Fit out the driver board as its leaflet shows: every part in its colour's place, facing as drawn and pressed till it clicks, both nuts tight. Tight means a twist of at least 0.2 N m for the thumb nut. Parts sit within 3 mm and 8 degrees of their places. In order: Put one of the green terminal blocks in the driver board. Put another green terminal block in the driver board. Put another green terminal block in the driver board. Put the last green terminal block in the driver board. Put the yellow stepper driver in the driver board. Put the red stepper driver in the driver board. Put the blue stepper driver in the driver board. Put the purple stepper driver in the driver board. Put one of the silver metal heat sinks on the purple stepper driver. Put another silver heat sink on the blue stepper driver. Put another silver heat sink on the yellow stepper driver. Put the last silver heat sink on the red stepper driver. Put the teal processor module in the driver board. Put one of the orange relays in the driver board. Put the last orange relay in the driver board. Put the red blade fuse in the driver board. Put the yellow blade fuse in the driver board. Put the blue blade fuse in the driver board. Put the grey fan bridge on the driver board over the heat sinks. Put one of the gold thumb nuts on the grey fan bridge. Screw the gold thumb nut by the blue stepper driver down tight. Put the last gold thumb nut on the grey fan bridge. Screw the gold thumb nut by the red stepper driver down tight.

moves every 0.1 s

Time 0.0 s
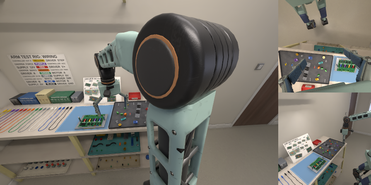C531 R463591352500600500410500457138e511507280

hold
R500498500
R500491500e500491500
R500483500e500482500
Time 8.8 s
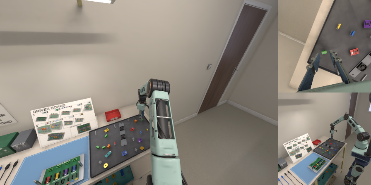C531 R506669418500600500460500408040e520552345

hold
hold
R500500500
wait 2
R500508500500501500500
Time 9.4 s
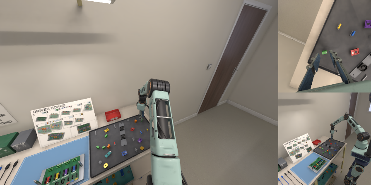C531 R507670419500600501460500409040e520552346

R501515501
R500517501
R500513500
R500508499
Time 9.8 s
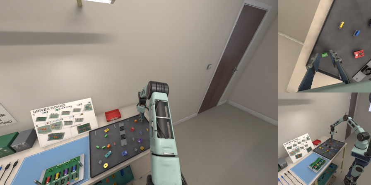C531 R507676419500600500459500409040e520555348

R500503500
hold
R500500500500501500460
hold
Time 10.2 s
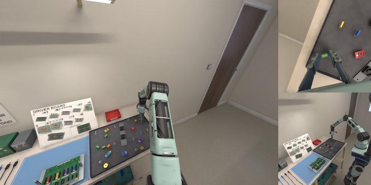C531 R507677419500600500458500409034e520556348

hold
hold
hold
hold
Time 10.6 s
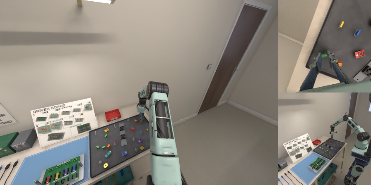C531 R507677419500600500458500409022e520556348

hold
hold
R500487500
R498473499
R491464493
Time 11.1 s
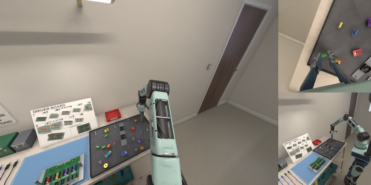C531 R506671419500600501458501409022e520552346

R482465486499502500500
R469475477499505500500
R460489470499506500500
R455496468499506500500e480483486
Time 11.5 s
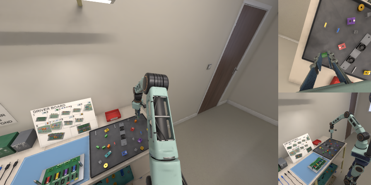C531 R494660409500600501453500412022e514541339

R454498467499507500500e479485486
R456498467500507500500e478487486
R455498467500506500500
R456498468499506500500
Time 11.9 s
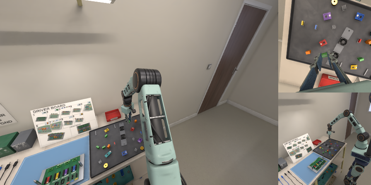C531 R474659395500600501444501417022e504535332

R456499467499506500500
R455499467500506501500
R455498467500507501500
R456498467499507500500
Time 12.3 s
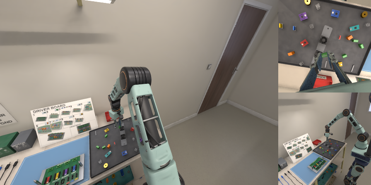C531 R455659381500600501436501423022e494532325

R455498467499506500500
R455498467499506501500
R455498467500507501500
R456499468500507500500
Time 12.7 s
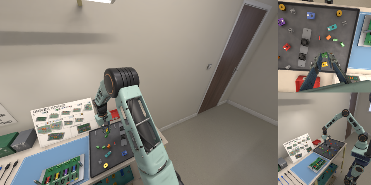C531 R435658366500600500429500430022e483531319

R455498468500506500500
R456498467499506501500
R455498466499506501500
R455499467500506500500
